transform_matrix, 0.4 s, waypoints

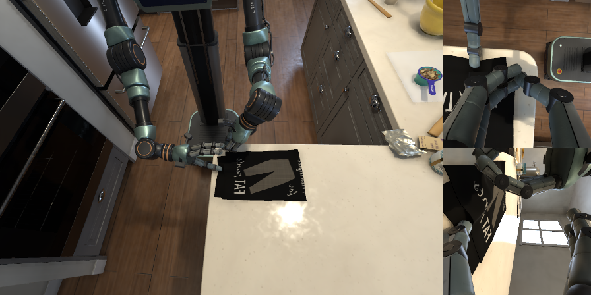R 592 161 998, 8 99 -10, -4 11 99, 126, tips 0 -73 147, 12 74 147, -12 74 147. L 519 184 965, 4 -47 -88, -100 -2 -3, 0, tips 0 5 144, 12 -2 146, -12 -2 146. Camera 859 242 1586, -47 -11 -88, -6 99 -9
right matrix: -0.996 -0.037 0.083 0.592 0.079 0.106 0.991 0.161 -0.046 0.994 -0.103 0.998; gripper: 0.126; thumb: 0.000 -0.073 0.147; index: 0.012 0.074 0.147; middle: -0.012 0.074 0.147
left matrix: 0.000 -0.999 0.036 0.519 -0.882 -0.017 -0.470 0.184 0.471 -0.032 -0.882 0.965; gripper: 0.000; thumb: 0.000 0.005 0.144; index: 0.012 -0.002 0.146; middle: -0.012 -0.002 0.146

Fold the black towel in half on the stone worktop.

right matrix: -0.996 -0.035 0.083 0.591 0.078 0.107 0.991 0.162 -0.044 0.994 -0.104 0.996; thumb: 0.000 -0.080 0.144
left thumb: 0.000 0.000 0.142; index: 0.012 0.002 0.144; middle: -0.012 0.002 0.145
